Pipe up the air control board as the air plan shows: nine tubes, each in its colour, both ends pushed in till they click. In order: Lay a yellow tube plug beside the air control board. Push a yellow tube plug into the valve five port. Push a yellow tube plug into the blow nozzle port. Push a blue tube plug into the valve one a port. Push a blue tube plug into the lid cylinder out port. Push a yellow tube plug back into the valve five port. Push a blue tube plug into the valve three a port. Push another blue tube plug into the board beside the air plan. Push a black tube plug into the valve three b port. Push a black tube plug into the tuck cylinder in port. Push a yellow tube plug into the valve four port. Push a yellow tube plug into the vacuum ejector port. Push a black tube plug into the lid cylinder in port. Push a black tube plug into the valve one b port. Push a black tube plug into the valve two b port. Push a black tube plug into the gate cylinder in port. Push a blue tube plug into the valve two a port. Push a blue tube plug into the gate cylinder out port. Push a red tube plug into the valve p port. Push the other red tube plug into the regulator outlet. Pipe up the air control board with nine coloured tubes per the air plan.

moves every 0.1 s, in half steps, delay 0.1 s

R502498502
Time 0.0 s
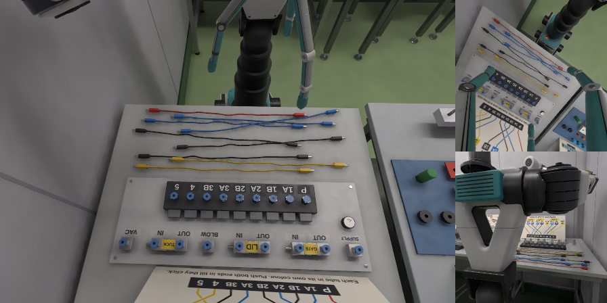C566 R519586330503600500600497502175t500404700i583548700m417548700e442553343

B500504500
B500513500
B500526500
B500540500
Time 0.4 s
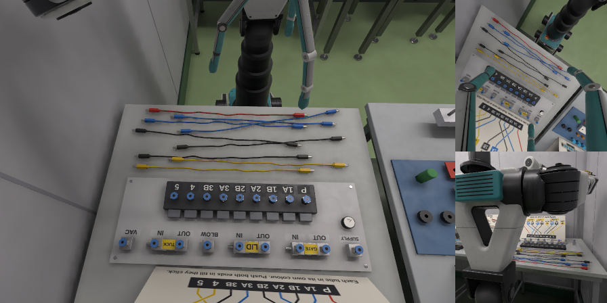C566 R522586330503600500600497502175t500404700i583548700m417548700e447552343

B500551500
B500559500
B500563500
B500565500
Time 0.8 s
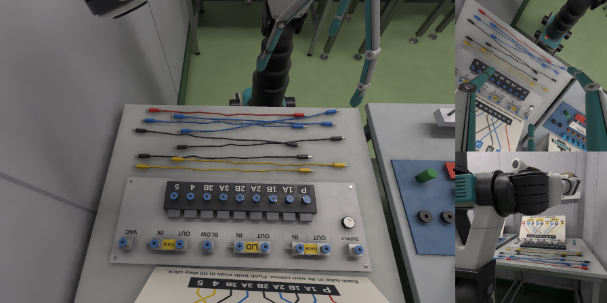C566 R549586331502600500600498502175t500404700i583548700m417548700e472552343

B500564500
B500560500
B500553500
B500544500
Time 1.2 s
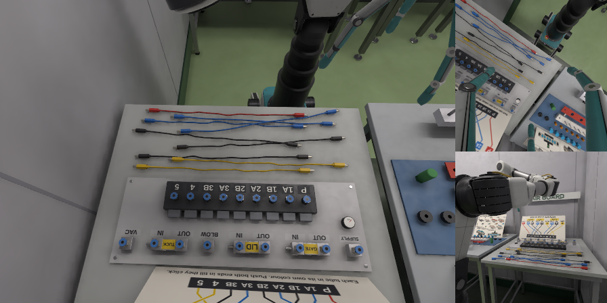C566 R574586332502600500600498502175t500404700i583548700m417548700e495553345

B500533501
B500520501
hold
hold
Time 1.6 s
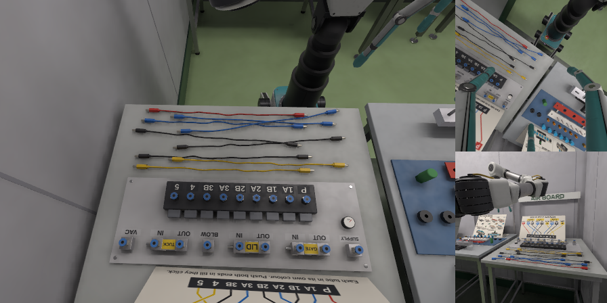C566 R585586333502600500600498502175t500404700i583548700m417548700e504553345

hold
hold
hold
hold
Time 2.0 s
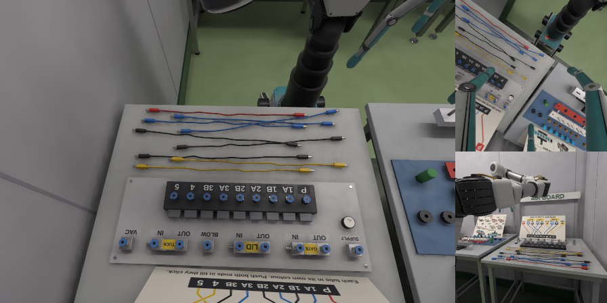C566 R582586333503600500600497502175t500404700i583548700m417548700e504553345

hold
hold
hold
hold
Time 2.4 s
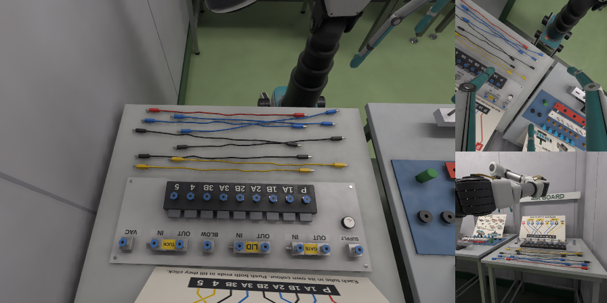C566 R583586333503600500600497502175t500404700i583548700m417548700e505553345

R482504496502504496500t500501500i499500500m501500500e466500516
R459512489505508493500t500508503i489494504m511494504e438500531
R430522480508516487500t500502500i498499500m502499500
R412530474508520483500t500503499i498499499m502499499e388506568
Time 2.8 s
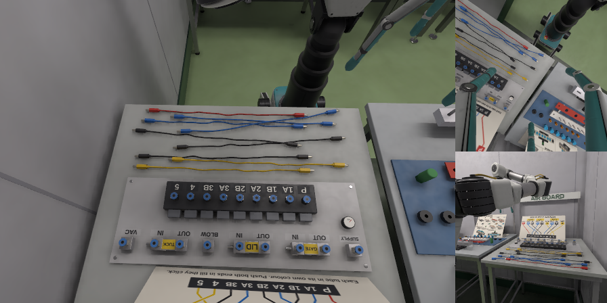C566 R579587331505600502600495499167t500409701i577545702m423545702e501552347

R403542471510524479500e380504583
R399546468513526477500t500505499i497498499m503498499e383498593
R403550469515528476500t500505500i497498500m503498500e396524585
R411552466513530475500t500507500i495497500m505497500e413544572
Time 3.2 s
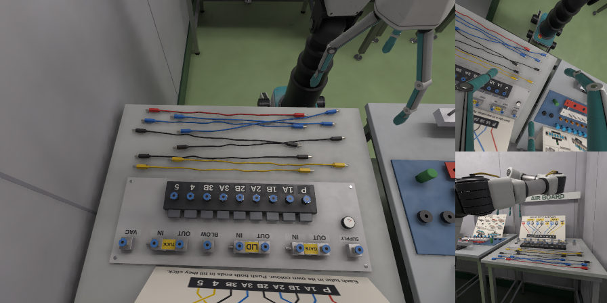C566 R564594326517598507598484485163t500412699i576544700m424544700e482553359

R419556466513530475500t500505500i492495500m508495500e424556564
R427558469513528477500t500507500i490494500m509494500
R433560472513528477500t500510500i492495500m508495500
R440560475513528477500t500513502i487493502m513493502
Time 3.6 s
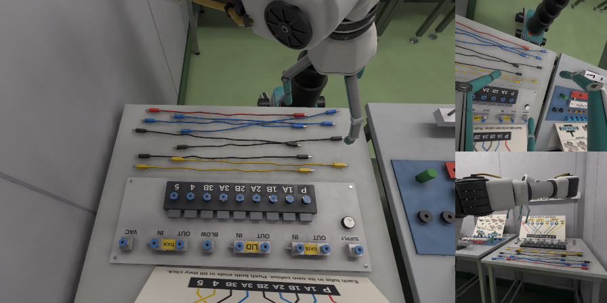C566 R549605320534593511589471465139t500423699i565537700m435537700e467563372

R448562480513528477500t500528501i467481500m534481500
R454564481513528475500t500501499i499500499m501500499
R460566481513530475500t500498498i505503498m494503498
R466568482515530476500t500500499i506503499m494504499
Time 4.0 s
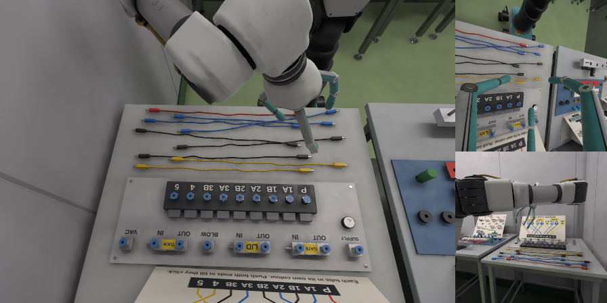C566 R543614317547588511579464451107t500436700i550529701m450529701e462569378

R472568485513530477500i497498499m504498499
R477568487513528477500t500501500i499499500m501499500
R481570490513528475500t500503500i497498500m503498500
R487572492513528475500t500508500i493496500m507496500
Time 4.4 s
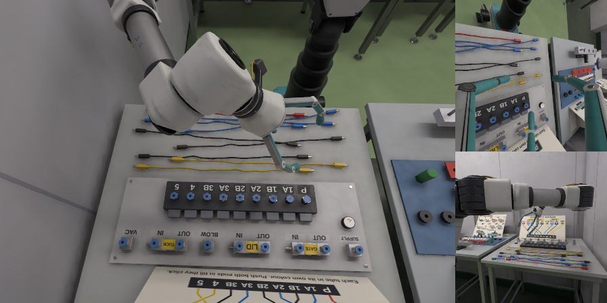C566 R538626313562578509562458434107t500440699i552530700m448530700e457577386

R493576495513530475500t500504500i495497500m505497500
R500576498513530477500t500517499i478488498m521488498
R510580501513530477500t500504500i497498500m503498500
R520582502513528477500t500506500i497499500m503498500
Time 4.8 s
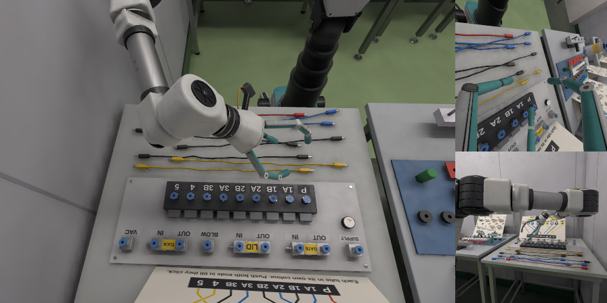C566 R538637312572570504546457423074t500454699i536521699m464521699e455582390

R530580503513526477500t500505501i499499501m502499501
R534572502510524479500t500508500i496497500m504498500e499526512
R532558504508520483500i496497500m504498500
R526544503505514489500m502499500
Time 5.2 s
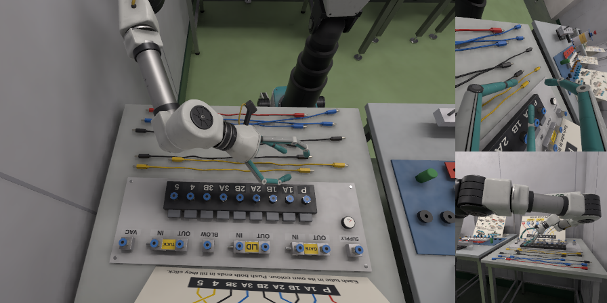C566 R543650312580560498529458414068t500460700i535520700m465521700e454587394

R516526504503508494500t500513498i483491497m517490497
Rt500502500i498499500m502499500
Rt500508499i491495499m509495499
Rt500496501i506504501m494503501
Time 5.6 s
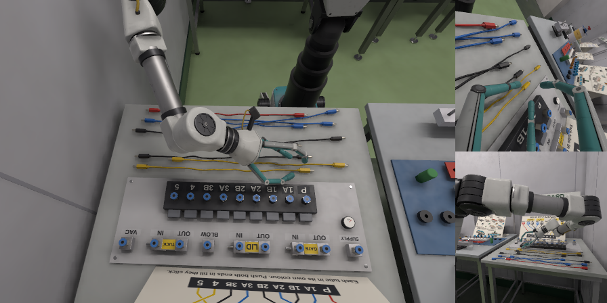C566 R545655312582557495523459412051t500467699i527516699m473516699e454589394

hold
hold
hold
hold
R506494503
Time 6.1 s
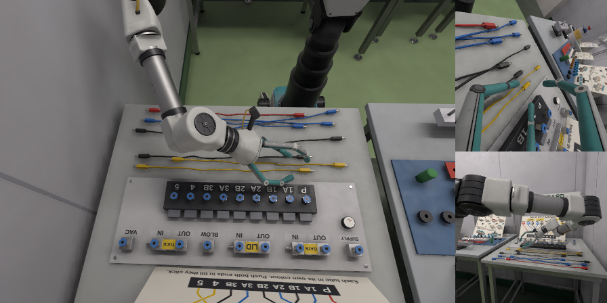C566 R545655312582557495523459412058t500464699i531518699m469518699e454589394

hold
R506494503
hold
hold
hold
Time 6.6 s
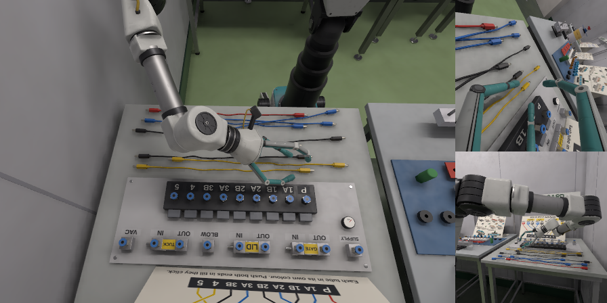C566 R546654312582557495523459412058t500464699i531518699m469518699e454589394

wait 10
R506500503t500502500i498499500m502499500
R510504503t500510498i489493498m512493498
R516508502500502500500t500505500i497498500m504498500
R520512502t500504501i497498501m503498501
R524516503t500503501i498499501m501499501
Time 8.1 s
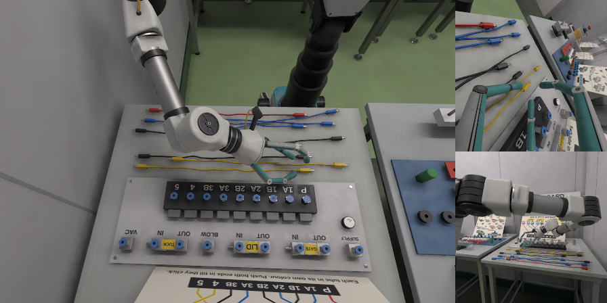C566 R548656312582557495522459412045t500471699i526515699m475514699e454590394

R526520505t500505500m503498500
R526522503t500505500i496498500m504498500
R524522503t500504500i496498500m504498500
R522520503500502498500t500503500i496498500
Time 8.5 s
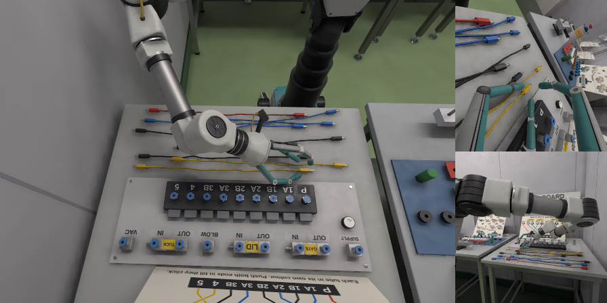C566 R552659312582557495522459412034t500477700i521512699m480512699e455592392

R518520502t500508498i491495498m509495498
R514514504t500501500i499499500m501500500
R512510501
Rt500496501
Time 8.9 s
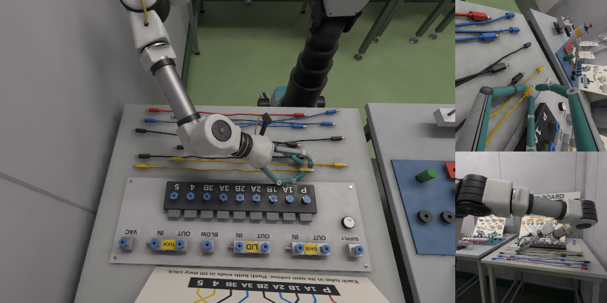C566 R554662312583556494521459411024t500481699i516509699m485509698e456593391

Rm496502501
hold
Rm495503501
R502500500500498500500
Rm494503501
R502500500502500504500t500502499i498499499m500499500
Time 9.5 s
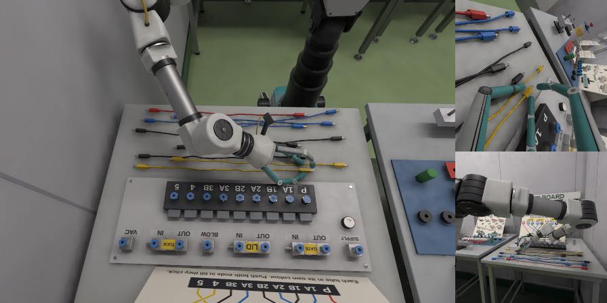C566 R554663313582556493521458412027t500479699i518510699m484509699e456593391

R504500500503504510500t500508498i491495498m508495498
R504500500502506514500t500513496i484491495m515491495
R504496502502508518500t500516495i481489493m519489492
R504496504502508520500t500493503i508504503m491505503
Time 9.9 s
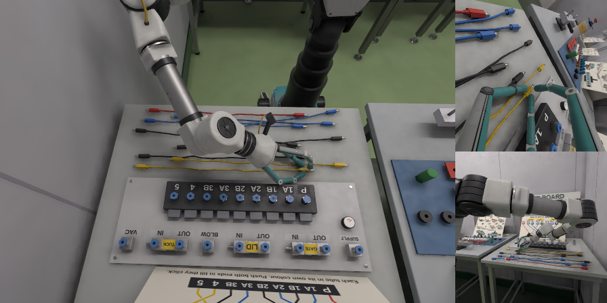C566 R554663312579561492521460411004t500489696i506503695m494504696e456591391

R504496502502510520500t500489504m487506504
R504498502502508516500t500487504m488505504
Rt500496501
Ri501501500
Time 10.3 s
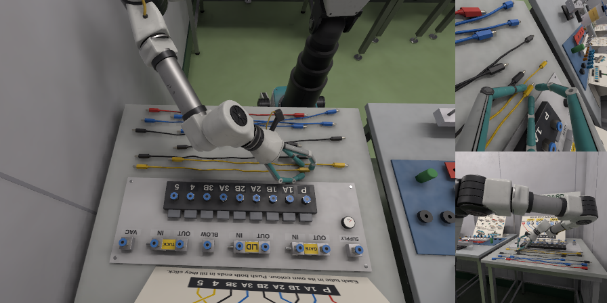C566 R554663312572569488520463409025t500481699i516509700m483510700e456588390

Rt500497501
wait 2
R502500502t500504500i496498500m505497500
R502502502t500505500
Rt500505500i496498500m505497500
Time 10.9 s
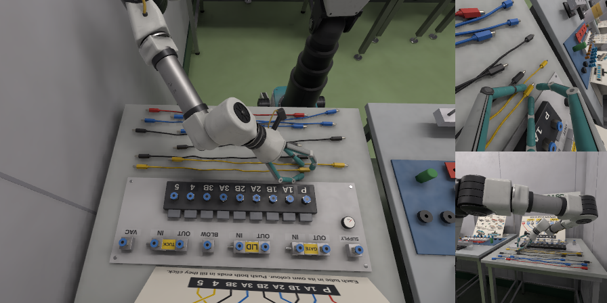C566 R554664312571569489521464409021t500484700i515508699m485508700e456588390

Rt500501499m502499499
Rt500512495i485491494m516491493
Rt500522491i473484487m528483486
Rt500518493i479488490m523486489
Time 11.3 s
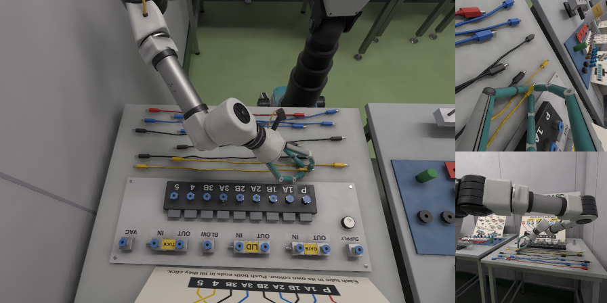C566 R554664312571570489521464409009t500488698i509505698m491507698e456588390

Rt500514495i487493494m518486491
Rt500512496i490494496m517487492
Rt500511497i492495497m515488493
Rt500510497i493496497m514489493
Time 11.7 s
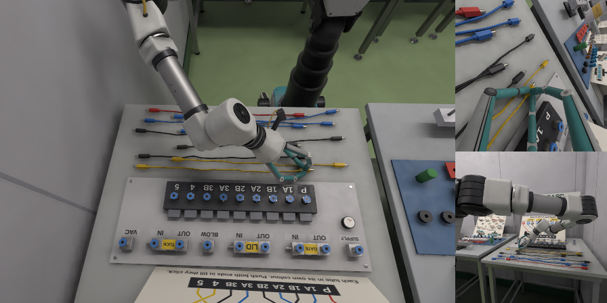C566 R554664312571569489521464409001t500492697i502501695m493507698e456588390

Rt500508498i495497498m512490494
R502496502t500506498i497498499m509491495
R500494502t500505499i499499500m508492496
R498488502t500504499i500500501m506493497
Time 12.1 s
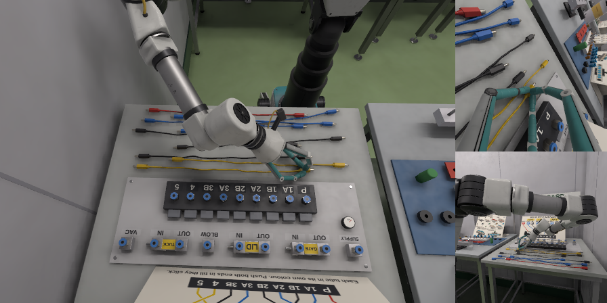C566 R554664312571569489521464409001t500492697i502501695m493507698e456588390

R496480502t500502500i503502501m503495498
R492472501t500501500i505503502m500496499
R488468501
R488470499
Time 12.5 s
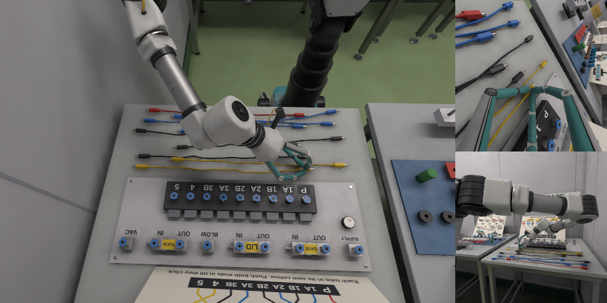C566 R553661312571569489521464409005t500490698i506504697m492507699e455587391

R490474501t500503499i499500500m503497499
R496482502m504497499
R498488502
hold
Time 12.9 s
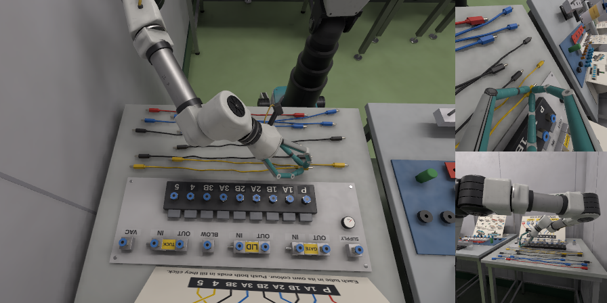C566 R551657312571569489521464409005t500491698i506504697m492507699e454586392

hold
hold
R502504504498500502500
R504512504
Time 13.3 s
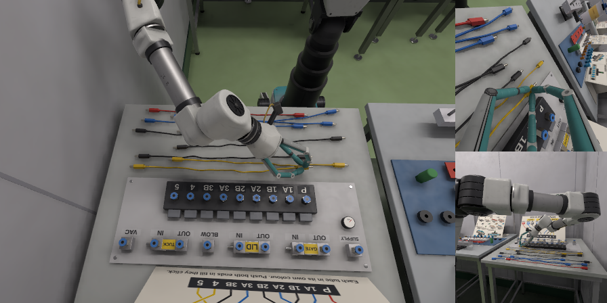C566 R551657312571569489521464409002t500492698i506504697m494505698e454586393

R504518504496502504500t500496502i504502502m495501501
R502496502500500500500
hold
hold
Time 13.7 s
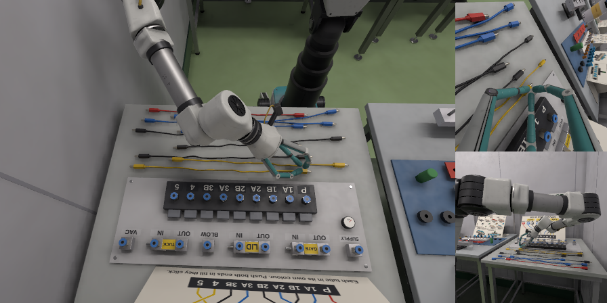C566 R551659312570570488521463409009t500489699i509506699m490505699e454586393

Rt500499500
hold
Rt500499500i502501500m499501500
R500500502t500498500
R496500500498500502500
R492504499t500499500
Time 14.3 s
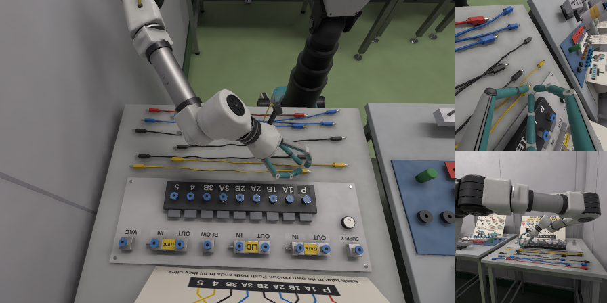C566 R551658312571570488521463409013t500487700i511507699m489506699e454586393

R490506499496500502500
R488510501496502502500
R490512503496502504500
R492514503496502504500
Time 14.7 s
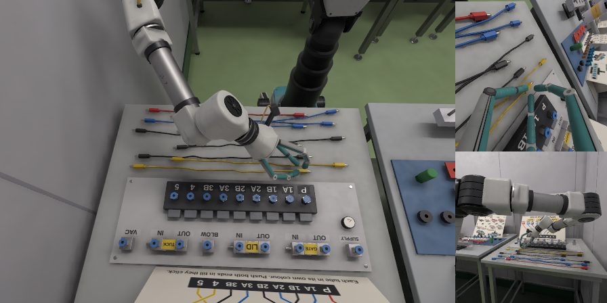C566 R549659311570570486521462410014t500486700i511507699m489506699e454586394

R496514504496500504500
R498514502
R500514502498500502500
R502512502
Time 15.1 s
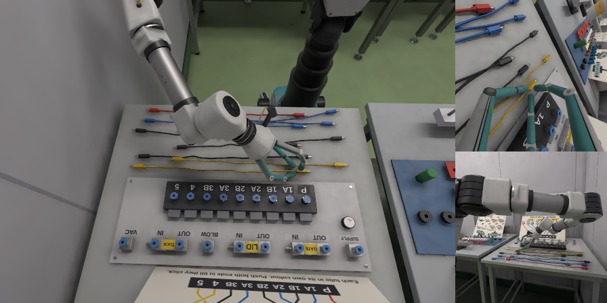C566 R547662312569571485521460411014t500486700i511507699m489506699e453587395

R502508502t500499500i501501500m498501500
R502504502t500495500i504502500m496503500
Rt500496500
hold
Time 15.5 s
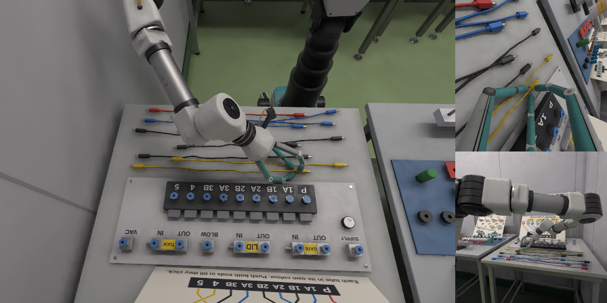C566 R547664311569571484521460411019t500485699i514508699m486508699e454587395

Rt500497500
R506500503t500496501
R512498501
R518498502t500495501
R524500501t500495501
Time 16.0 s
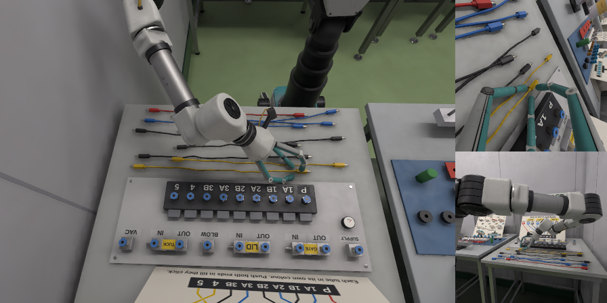C566 R548664311569571484521460411022t500483699i515509699m485509699e454587394

R524500501
R524500501
R520500502t500496502
hold
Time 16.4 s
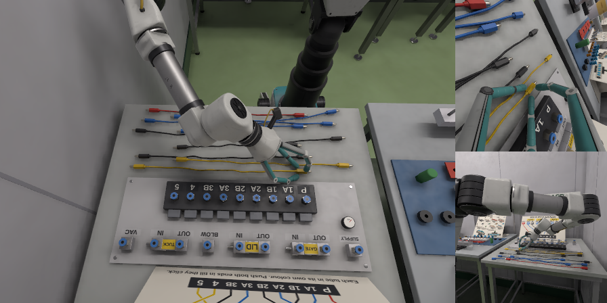C566 R551664311569571484521460411022t500482699i515509699m485509699e454588393

R510500503
hold
hold
hold
hold
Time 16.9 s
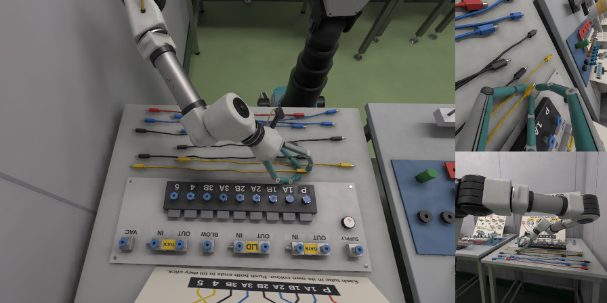C566 R552664311569571484521460411022t500482699i515509699m485509699e455588392

R504502502504500500500t500504500i496498500m503498500
R504504500508500499500
Rt500505500i496497500m503498500
Rt500499500i496497500m499500500
Ri496498500
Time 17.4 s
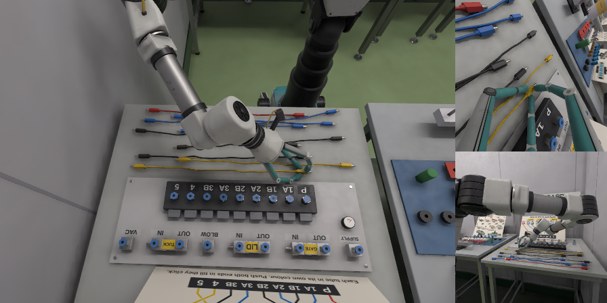C566 R552664311569571487521463409014t500487699i511506699m487508699e455588391

Ri496498500
Ri496498500
Ri496497500
Rt500502500i496498498m503498499
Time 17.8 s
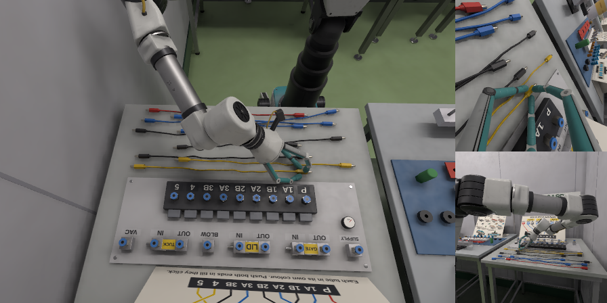C566 R552664311569571487521463409013t500486699i507504700m486508699e455588391

Rt500506498i491495495m508495497
Ri491495496
hold
Rm503496499
R500500502
hold
R500498502i494496498m503496499
R500494502
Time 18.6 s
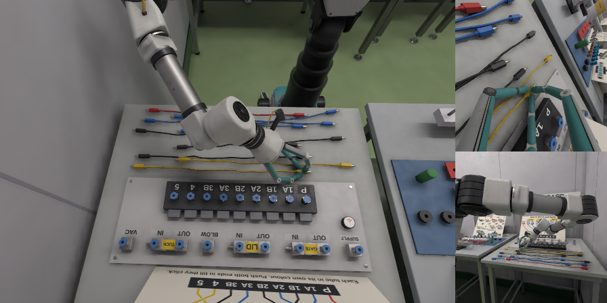C566 R553664311569571487521463409006t500489698i505503698m491507698e455588391

R498492500m503495499
R498488500i495497498
R496486500t500504500m504495499
R496482502i496498498m504496498
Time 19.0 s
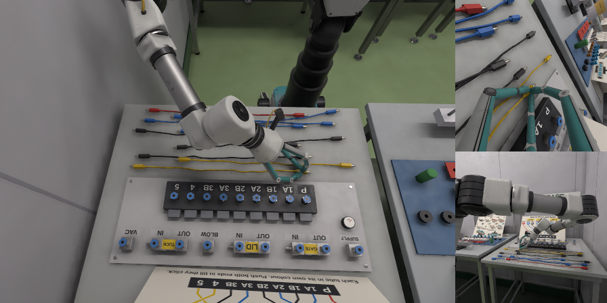C566 R552663311569571487521463409002t500490698i502501697m491505698e455588391

R496482504t500502500i499500500m501498499
R498484504m502498499
Ri498499500m503497499
R502494502
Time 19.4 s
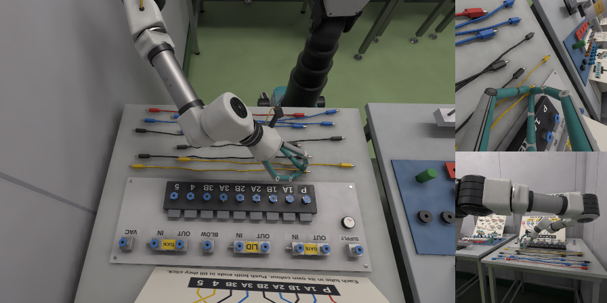C566 R551661311569571487521463409003t500490699i502501698m490506699e455587392

hold
hold
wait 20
R496490502498496504500
R488482503495494507500
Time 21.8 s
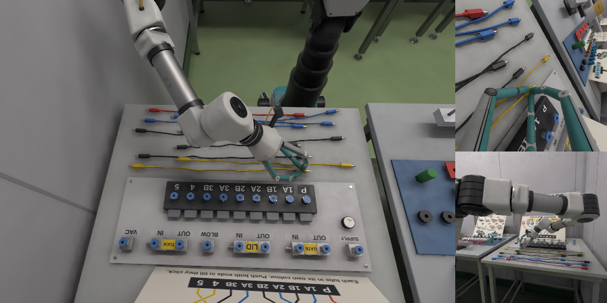C566 R551661311569571487521463409002t500490699i501501698m490505699e455587392

R479472504491488511500
R473464503488486515500
R470460503486482518500
R466458502483480522500
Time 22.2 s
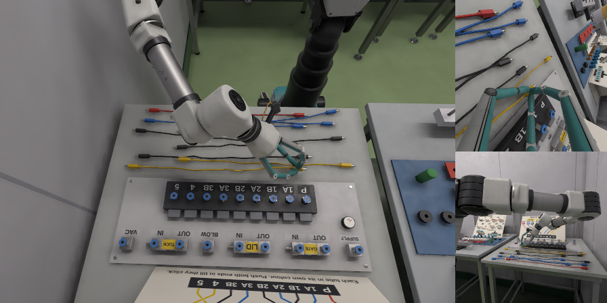C566 R547657311565575487529460413002t500490699i501501698m490505699e454585393

R464462502481478522500
R462468502481478522500
R461476504483478522500
R464478502483478522500
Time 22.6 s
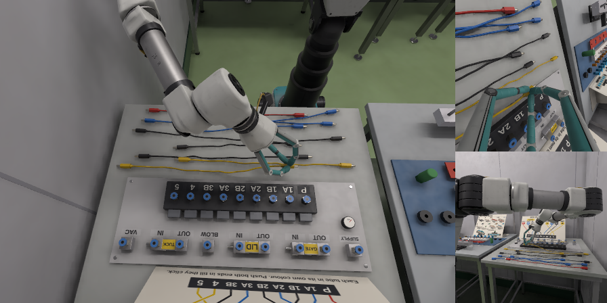C566 R539651311556582487546456423002t500490699i501501698m490505699e453581395

R464480502483478524500
R464482500483478524500t500503499m504498498
R464486502483478524500
R466488502483478522500
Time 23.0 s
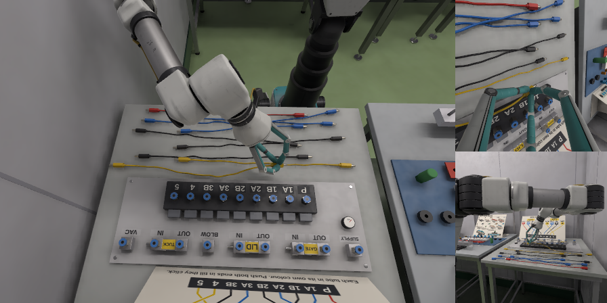C566 R533649311548586485559455433002t500490698i501501698m490506699e452579396

R466488500481478522500i497498499
R466488500481478522500m503498500
R466486500481478522500t500499502i501500502m498501502
R510500503504504496500t500502501i501500501m501500501
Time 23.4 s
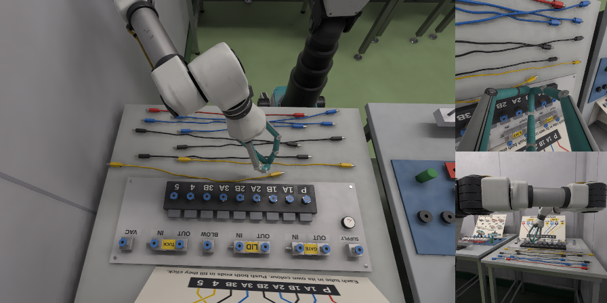C566 R525648310538590480574458448002t500490699i502501699m491505699e451578398

Rt500503501m503499501
Rt500506500m504498500
R508498501502504496500t500506500m504497500
Ri499499500m505497500
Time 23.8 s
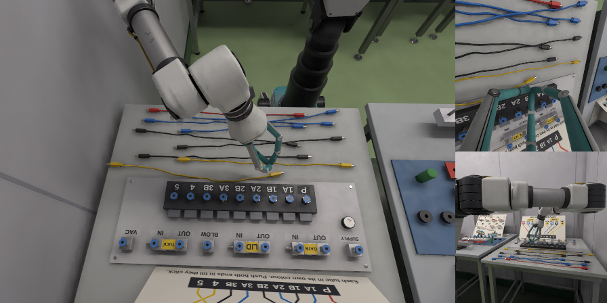C566 R528649311541590483570457443000t500493700i503503700m493504700e452578397

R502496504500498500500t500504499i497497499m503498499
R496494504500492502500t500509496i491494496m509495496
R489490505502486504500t500511496i489492495m511494495
R479486508503476508500t500512495i486491494m513493494
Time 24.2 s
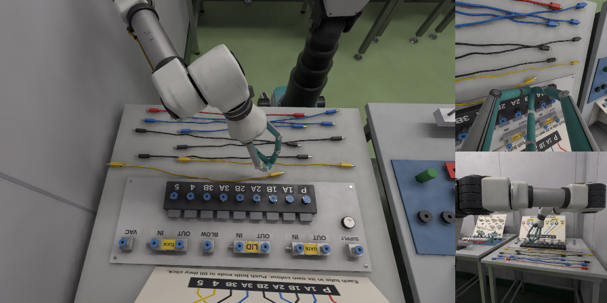C566 R527648311541590484571457444000t500495700i503504700m494503700e452578397

R473482507503468512500t500511496i487491494
R467480506504462515500t500506497i493494496m508496496
R463480506504458515500t500500499i500498499m502499499
R459480507504458515500t500494500i506501500m497502500
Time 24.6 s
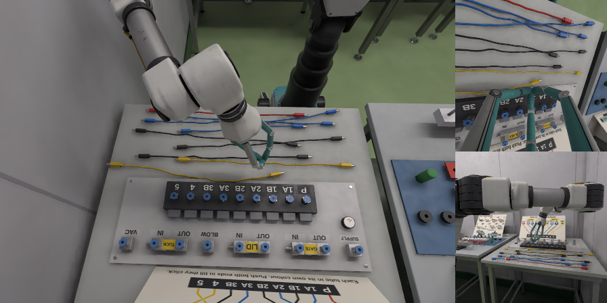C566 R521646313537593494584464460000t500495699i504504700m494503700e453577394

R459482507504456515500t500497500i504501500m499501500
R459482505504456517500t500495500i505502500m497502500
R459482505504456517500t500497500
R459484505504458517500t500496500i503502500m497502500
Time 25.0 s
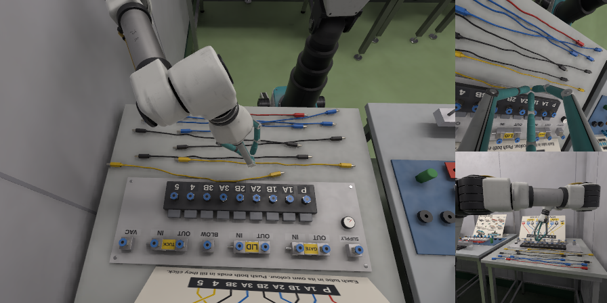C566 R514643314530595503593471479007t500489699i509505700m492505700e454577391

R457484507504458517500i503502500m497502500
R455486505504458517500t500498500
R455488505504456517500t500498500i502501500m497502500
R455492505506456517500t500498500m498501500e510486481
